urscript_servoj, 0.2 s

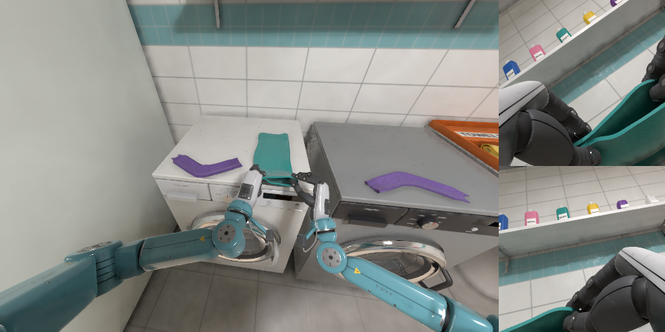R joints 46 36 -71 103 -82 -55 166, 579 -73 67, 74 67 -6, 48 -48 73, 0, tips 14 36 125, 21 51 126, 3 50 127. L joints 49 26 -72 111 -53 -65 90, 581 33 55, 86 -18 -47, -48 1 -88, 3, tips 15 -36 125, 22 -53 126, 3 -54 127. Torso joints 214. Base. Head 9 40. Camera 192 13 427, 76 11 -65, 15 -99 0
servoj([0.7942, 0.6257, -1.2455, 1.7907, -1.4394, -0.9624, 2.8973]) # right
rq_move(255) # right
set_thumb([0.014, 0.036, 0.125]) # right
set_index([0.021, 0.051, 0.126]) # right
set_middle([0.003, 0.050, 0.127]) # right
servoj([0.8492, 0.4505, -1.2491, 1.9449, -0.9267, -1.1298, 1.5747]) # left
rq_move(248) # left
set_thumb([0.015, -0.036, 0.125]) # left
set_index([0.022, -0.053, 0.126]) # left
set_middle([0.003, -0.054, 0.127]) # left
set_torso([0.214])
set_base([0.000, 0.000, 0.0000])
set_head([0.1491, 0.7013])

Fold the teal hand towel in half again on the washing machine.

servoj([0.8229, 0.6517, -1.2165, 1.8573, -1.3017, -0.8982, 2.7765]) # right
set_thumb([0.016, 0.054, 0.120]) # right
set_index([0.021, 0.040, 0.122]) # right
set_middle([0.004, 0.043, 0.123]) # right
servoj([0.8847, 0.4460, -1.2130, 1.9790, -0.8007, -1.1409, 1.4959]) # left
rq_move(255) # left
set_thumb([0.017, -0.058, 0.117]) # left
set_index([0.020, -0.039, 0.120]) # left
set_middle([0.004, -0.044, 0.122]) # left
set_head([0.1478, 0.7013])
